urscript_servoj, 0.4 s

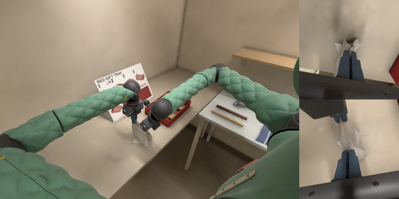R joints 86 34 -94 134 55 -88 91, 590 3 124, 45 8 -89, 18 -98 0, 2. L joints 88 33 -92 112 -90 88 89, 674 19 120, -6 -1 -100, 17 -99 0, 2. Torso joints 625. Base. Camera 150 326 701, 64 -50 -58, -60 -80 3
servoj([1.4935, 0.5870, -1.6366, 2.3322, 0.9683, -1.5444, 1.5816]) # right
rq_move(249) # right
servoj([1.5282, 0.5707, -1.5993, 1.9512, -1.5764, 1.5361, 1.5528]) # left
rq_move(250) # left
set_torso([0.625])
set_base([0.000, 0.000, 0.0000])

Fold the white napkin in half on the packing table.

servoj([1.5206, 0.7042, -1.5882, 2.3110, 1.0408, -1.4603, 1.4417]) # right
rq_move(252) # right
servoj([1.5627, 0.4708, -1.5805, 1.8299, -1.5364, 1.5855, 1.5548]) # left
rq_move(254) # left
set_base([0.000, 0.000, -0.0002])
